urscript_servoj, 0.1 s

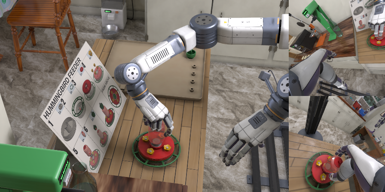R joints 82 36 -90 55 123 -94 -108, 587 -248 122, 0 1 -100, -58 81 1, 68, tips 15 5 124, 24 88 126, 7 88 125, -10 40 66, -21 39 60. L joints 105 31 -91 126 -113 91 -84, 457 47 272, 0 0 -100, -100 0 0, 96, tips 15 12 123, 21 -106 124, 4 -106 125, -13 -107 122, -28 -104 102. Torso joints 738. Base. Camera 958 630 1099, -26 -70 -66, -94 35 0
servoj([1.4313, 0.6312, -1.5667, 0.9568, 2.1471, -1.6402, -1.8803]) # right
rq_move(76) # right
set_thumb([0.015, 0.005, 0.124]) # right
set_index([0.024, 0.088, 0.126]) # right
set_middle([0.007, 0.088, 0.125]) # right
set_ring([-0.010, 0.040, 0.066]) # right
set_little([-0.021, 0.039, 0.060]) # right
servoj([1.8286, 0.5385, -1.5881, 2.2074, -1.9673, 1.5952, -1.4748]) # left
rq_move(0) # left
set_thumb([0.015, 0.012, 0.123]) # left
set_index([0.021, -0.106, 0.124]) # left
set_middle([0.004, -0.106, 0.125]) # left
set_ring([-0.013, -0.107, 0.122]) # left
set_little([-0.028, -0.104, 0.102]) # left
set_torso([0.738])
set_base([0.000, 0.000, 0.0000])

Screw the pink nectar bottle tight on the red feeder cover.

servoj([1.4315, 0.6317, -1.5674, 0.9591, 2.1456, -1.6381, -1.8772]) # right
rq_move(87) # right
set_thumb([0.015, 0.010, 0.124]) # right
set_index([0.024, 0.083, 0.126]) # right
set_middle([0.007, 0.083, 0.125]) # right
